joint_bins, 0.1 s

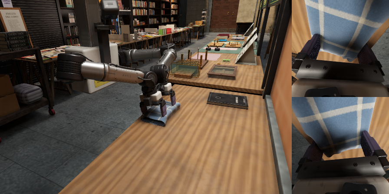R joints 112 35 -118 105 94 -66 -26, 546 -159 37, 20 2 -98, 98 6 20, 94. L joints 100 11 -100 91 87 -80 -6, 538 -32 37, 20 1 -98, -98 -6 -21, 92. Torso joints 155. Camera 949 -854 472, -50 77 -40, 85 53 -3

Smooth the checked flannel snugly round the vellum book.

127 127 128 126 128 128 127 254 128 128 128 126 128 128 126 250 128
